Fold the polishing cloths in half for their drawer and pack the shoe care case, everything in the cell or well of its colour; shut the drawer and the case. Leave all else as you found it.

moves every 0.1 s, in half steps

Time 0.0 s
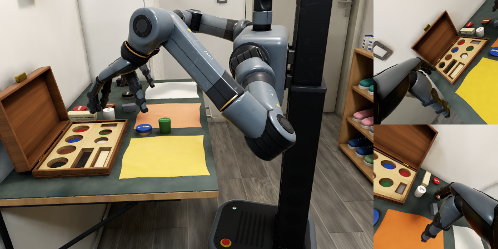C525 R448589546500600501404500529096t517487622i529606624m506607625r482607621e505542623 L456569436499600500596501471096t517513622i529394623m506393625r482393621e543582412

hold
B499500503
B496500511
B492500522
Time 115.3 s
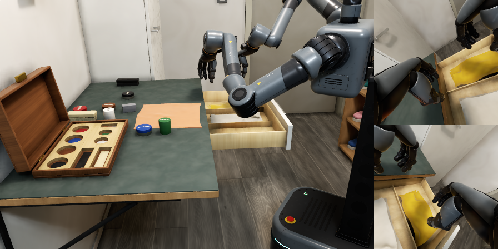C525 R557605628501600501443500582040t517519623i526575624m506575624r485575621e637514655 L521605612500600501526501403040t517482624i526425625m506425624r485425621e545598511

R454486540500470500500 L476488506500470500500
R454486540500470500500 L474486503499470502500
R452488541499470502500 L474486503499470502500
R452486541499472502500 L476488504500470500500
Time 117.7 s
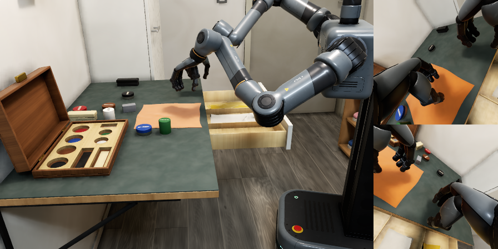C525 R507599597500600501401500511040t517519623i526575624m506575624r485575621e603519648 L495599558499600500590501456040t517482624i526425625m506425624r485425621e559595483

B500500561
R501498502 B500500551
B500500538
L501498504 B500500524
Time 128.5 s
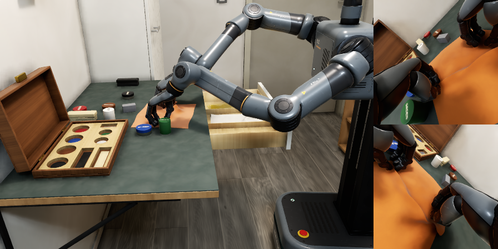C525 R473620568498600502401499488004t518542619i525559622m506564623r486564621e570540619 L470620527497600500597503478001t518458618i524443621m506437622r486436621e569595474

Rt500495502i500503501m500501501r500499500 Lt501494499i500504500m500505500r500504500
Rt498484505i501508503m500504502r500503500 Lt500502502i500502500r500505500
R501498498t499493502i500503501 Lt500506504i500501501m500502501r500505500
Lt499508503i500500501r500505500
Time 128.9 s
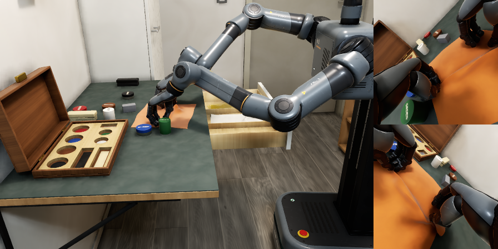C525 R473619568498600502401498487022t517528623i525567625m506567625r486567621e570540619 L470620527497600500597503478000t518458619i524444622m506442623r486442621e569595474

Rt500497501 Lt499508503i500499501r500504500
Li500498501m500501501r500504500
Rt500498500 Lt500505502m500500501
Rt500498500 Lt500505502i500498501
hold
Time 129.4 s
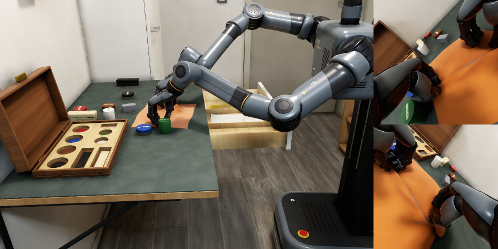C525 R474619568498600502401498487024t517527624i525567625m506567625r486567621e570540619 L470620527496600500597504478006t517465622i524442624m506442624r487446621e569595474

Rt500498500
Rt500501500i500498500m500498500r500498500 Lt500503501
R498500499t500505500i499494500m500495500r500495500 L498504501t500495499i500504500m500502500
R496500499m500495500 L494504500t501486495i499509497m500505498r500501500
Rt500505500i499494500m500495500r500495500 L490504499t502478491i499513495m500507497
R496500501t500504500i499494500m500495500r500495500 L489502501t502480492i499512495m500507498r500502500
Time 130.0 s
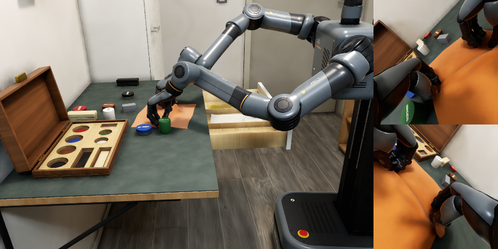C525 R473619568498600502401498487015t517531624i525561625m506562625r486562621e570540619 L469620527497600500597503478000t517456619i524448622m506446622r487447621e568595475

Rt500505500i499494500m500495500r500495500 L494500500t502487495
Rt500505500i499494500m500495500r500495500 Lt503488495m500504499r500502500
Rt500505500i499493500m500494500r500495500 Lt503486494i499511496m500505498r500502500
Rt500505500i499493499m500494500r500495500 Lr500502500
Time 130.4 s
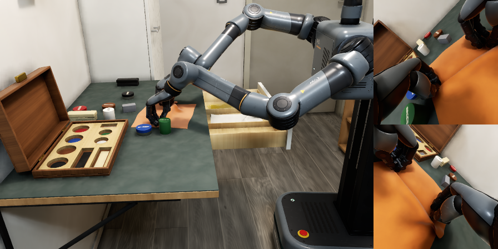C525 R473619568498600502401498487003t517536624i524554625m506556625r487556621e569541619 L468620527497600500597503478000t516455619i524448623m506448623r487449621e568594476

Rt500505500i499493499m500494500r500495500
Rt500505500m500494500r500495500 Lt504485494i499512495m500505498r500502500
R500502500t500506500m500495500r500495500 Lm500506498
R498502499t500507499r500496500
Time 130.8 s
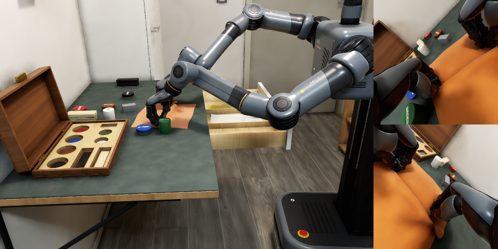C525 R473619568498600502401498487000t516539625i524549625m506549625r487550621e569541619 L468620527497600500597503478000t516455620i524448623m506449623r487451621e568594476

Rt501507498i500496499m500497499r500497500 Lt504484493i499513495r500501500
R499504502t502518493i499490496m500494497 Lm500506497r500501500
Rt504528488i499485493m500492495 Li499513494
Rt504531486i499482492m500491495 Lt504483492i499513494m500507497
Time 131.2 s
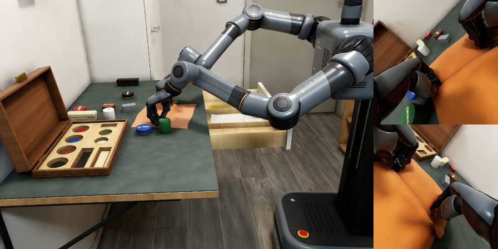C525 R473619568498600502401498487000t516541624i524550625m506548625r487548621e569541619 L468620527496600500597503478000t516455620i524449624m506449623r487452621e568594475

R498498499 L498500499
R498492499 L498494499
R500484500 L500486500
R506478500m500491495e505482503 L504478501i499514494
